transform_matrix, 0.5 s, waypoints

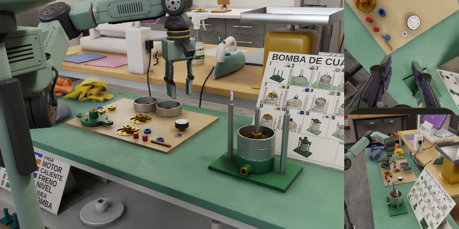R 627 -139 182, 0 0 -100, 84 -55 0, 42. Base. Camera -210 -719 495, 75 55 -36, 58 -81 -4
matrix: 0.548 0.837 0.000 0.627 0.837 -0.548 -0.001 -0.139 -0.001 0.001 -1.000 0.182; gripper: 0.042
base: 0.000 0.000 0.000

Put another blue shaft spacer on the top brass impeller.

matrix: -0.028 1.000 0.002 0.638 1.000 0.028 -0.001 -0.004 -0.001 0.002 -1.000 0.099
